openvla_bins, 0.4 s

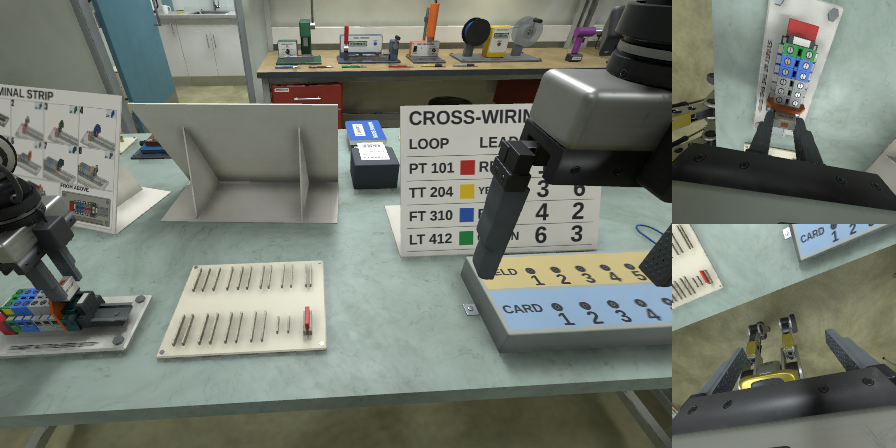R 168 27 232, 0 80 60, 100 4 -5, 110. L -405 89 490, 0 80 60, -5 -60 80, 28. Base. Camera 468, 0 -80 -60

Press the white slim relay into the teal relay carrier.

128 128 128 128 128 128 255 128 136 134 128 128 128 0 128 128 128
